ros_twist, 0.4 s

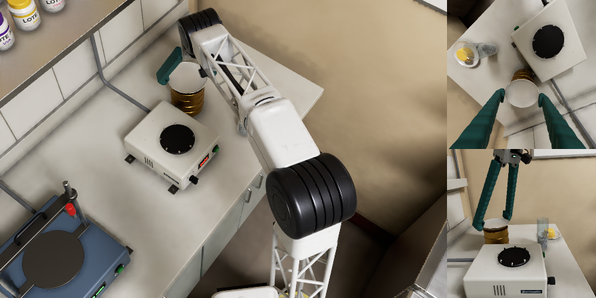R 888 178 1044, 44 3 -90, -7 100 0, 130. Camera -116 297 2250, 50 -14 -85, -16 -99 6

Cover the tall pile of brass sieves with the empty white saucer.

twist: {linear: {x: -0.001, y: -0.001, z: -0.023}, angular: {x: 0.00, y: 0.00, z: 0.00}}
gripper: {position: 0.107}
